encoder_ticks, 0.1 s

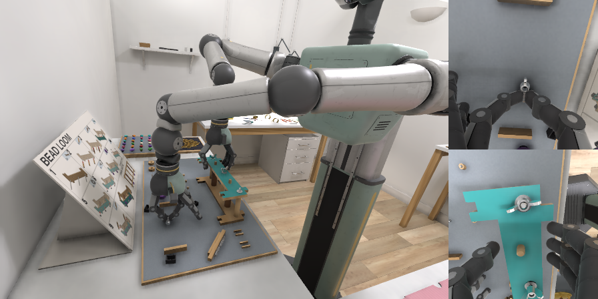R joints 107 41 -117 128 -69 1 -1, 406 -182 110, 0 1 -100, -100 8 1, 61, tips 0 -41 145, 23 39 146, 0 38 147, -23 39 147. L joints 87 -11 -112 42 -73 13 -41, 614 -46 35, 0 0 -100, 99 -12 0, 0, tips 0 10 145, 23 -87 141, 0 -6 146, -23 -80 144. Torso joints 754. Camera 720 466 456, -43 -82 -37, -90 43 9
3269,2511,715,3505,1257,2058,2036,61,0,-41,145,23,39,146,0,38,147,-23,39,147,3034,1921,777,2527,1217,2197,1580,0,0,10,145,23,-87,141,0,-6,146,-23,-80,144,754

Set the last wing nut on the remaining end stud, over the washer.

3269,2511,715,3505,1257,2058,2036,62,0,-41,145,23,39,146,0,39,147,-23,39,147,3049,1930,788,2548,1205,2196,1586,0,0,0,140,23,-83,143,0,9,139,-23,-78,145,755
